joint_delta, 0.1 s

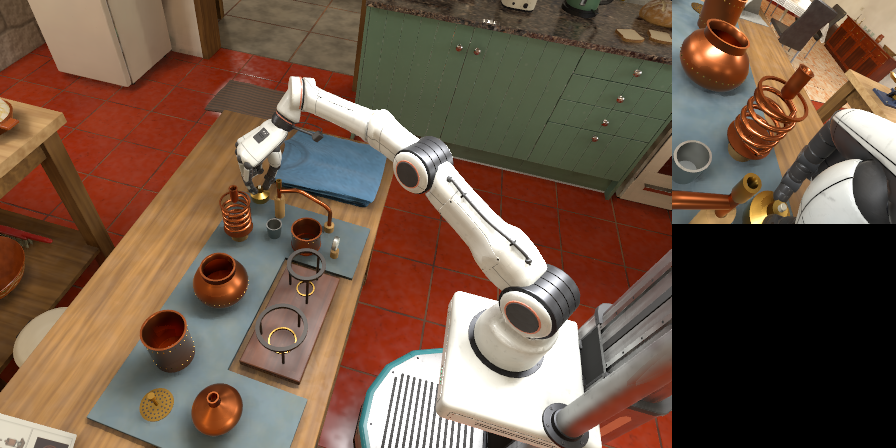R joints 33 65 37 15 91 -119, 771 -277 99, 4 4 -100, 64 76 6, 5, tips 21 48 176, 22 84 178, 10 64 89, -14 60 80, -31 59 72. Torso joints 512. Base. Camera 376 557 998, 12 -65 -75, -96 -27 7

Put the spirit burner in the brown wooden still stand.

R500493491492515504495t501517495i503485495m500500500r500500500l501500500 B500500500
